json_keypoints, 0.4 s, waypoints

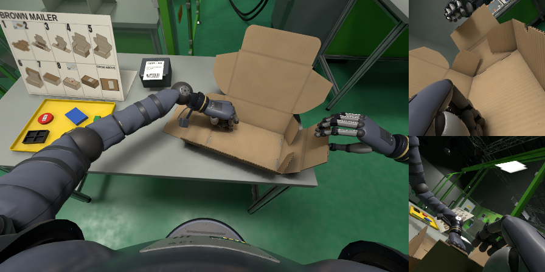R 385 -299 955, 27 72 -64, 22 60 77, 39, tips 15 20 125, 21 74 126, 4 75 125, -13 75 122, -28 77 109. L 502 -66 813, -3 -38 -92, 9 92 -38, 0, tips 21 -44 80, 17 -51 125, 6 -44 74, -10 -40 66, -22 -39 60. Camera 117 5 1374, 53 3 -85, 6 -100 0
{"right": {"points": [353.1, -385.3, 1031.5, 378.7, -316.4, 932.1, 392.0, -280.9, 978.0], "thumb": [14.7, 20.0, 124.7], "index": [20.8, 74.3, 125.5], "middle": [3.9, 74.6, 125.1], "ring": [-12.6, 74.8, 121.9], "little": [-27.5, 77.1, 109.3]}, "left": {"points": [505.7, -19.8, 923.4, 502.6, -56.4, 808.8, 500.8, -74.8, 816.4], "thumb": [21.1, -44.0, 80.2], "index": [16.7, -50.6, 125.3], "middle": [6.0, -43.6, 74.0], "ring": [-9.9, -39.9, 66.3], "little": [-22.1, -39.0, 60.0]}}

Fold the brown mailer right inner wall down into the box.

{"right": {"points": [368.1, -348.3, 1046.5, 392.1, -282.5, 944.9, 405.8, -246.3, 988.2], "thumb": [15.8, 20.8, 124.1], "index": [20.8, 74.5, 125.5], "middle": [4.2, 74.6, 125.7], "ring": [-12.6, 74.6, 121.9], "little": [-27.5, 77.0, 109.3]}, "left": {"points": [504.8, -21.8, 914.2, 501.2, -57.2, 799.2, 499.4, -75.6, 806.6], "thumb": [21.6, -44.3, 80.3], "index": [15.7, -55.6, 126.3], "ring": [-9.9, -39.9, 66.2], "little": [-22.5, -38.7, 60.7]}}
